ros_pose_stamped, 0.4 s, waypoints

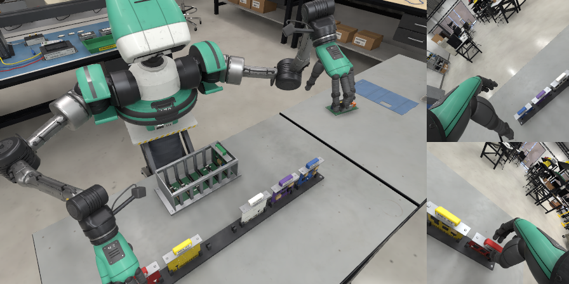R 605 -247 119, 0 0 -100, 99 16 0, 25, tips 15 27 125, 24 67 126, 7 67 125, -10 41 66, -21 39 60. L 480 360 366, 0 0 -100, -100 0 0, 96, tips 15 12 123, 21 -106 124, 4 -106 125, -13 -107 122, -28 -104 102. Camera 911 -172 773, -67 31 -68, 43 90 -2
right_pose: {position: {x: 0.6048, y: -0.2465, z: 0.1185}, orientation: {x: -0.648, y: -0.762, z: -0.001, w: 0.001}}
right_gripper: {position: 0.0245}
right_thumb: {thumb_x: 0.0147, thumb_y: 0.0272, thumb_z: 0.1245}
right_index: {index_x: 0.0238, index_y: 0.0667, index_z: 0.1256}
right_middle: {middle_x: 0.0066, middle_y: 0.0668, middle_z: 0.1255}
right_ring: {ring_x: -0.0097, ring_y: 0.0406, ring_z: 0.0665}
right_little: {little_x: -0.0211, little_y: 0.0388, little_z: 0.0597}
left_pose: {position: {x: 0.4796, y: 0.3604, z: 0.3656}, orientation: {x: 0.707, y: -0.707, z: 0.000, w: 0.000}}
left_gripper: {position: 0.0960}
left_thumb: {thumb_x: 0.0150, thumb_y: 0.0120, thumb_z: 0.1231}
left_index: {index_x: 0.0211, index_y: -0.1057, index_z: 0.1242}
left_middle: {middle_x: 0.0040, middle_y: -0.1062, middle_z: 0.1253}
left_ring: {ring_x: -0.0126, ring_y: -0.1069, ring_z: 0.1215}
left_little: {little_x: -0.0281, little_y: -0.1044, little_z: 0.1022}

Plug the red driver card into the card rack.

right_pose: {position: {x: 0.6048, y: -0.2467, z: 0.1186}, orientation: {x: -0.645, y: -0.764, z: -0.001, w: 0.000}}
right_gripper: {position: 0.0000}
right_thumb: {thumb_x: 0.0148, thumb_y: 0.0357, thumb_z: 0.1245}
right_index: {index_x: 0.0238, index_y: 0.0573, index_z: 0.1256}
right_middle: {middle_x: 0.0066, middle_y: 0.0582, middle_z: 0.1255}
right_ring: {ring_x: -0.0097, ring_y: 0.0407, ring_z: 0.0659}
right_little: {little_x: -0.0213, little_y: 0.0392, little_z: 0.0593}
left_pose: {position: {x: 0.4797, y: 0.3603, z: 0.3657}, orientation: {x: 0.707, y: -0.707, z: 0.000, w: 0.000}}
